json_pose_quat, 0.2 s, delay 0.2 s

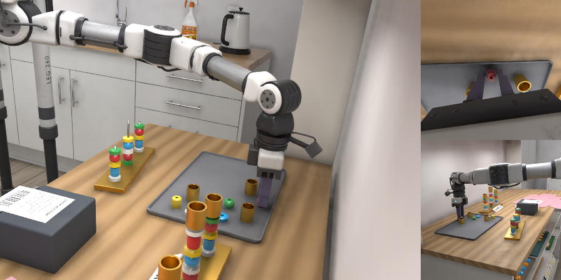R 903 102 29, 0 1 -100, 39 -92 -1, 30. Base. Camera 1141 -587 436, -45 81 -37, 85 52 9
{"arm": {"position": [0.903, 0.102, 0.029], "rotation": [0.004, -0.980, -0.201, -0.001], "gripper": 0.030}, "base": [0.000, 0.000, 0.000]}

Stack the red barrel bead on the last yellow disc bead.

{"arm": {"position": [0.903, 0.101, 0.023], "rotation": [0.004, -0.980, -0.201, -0.002]}}
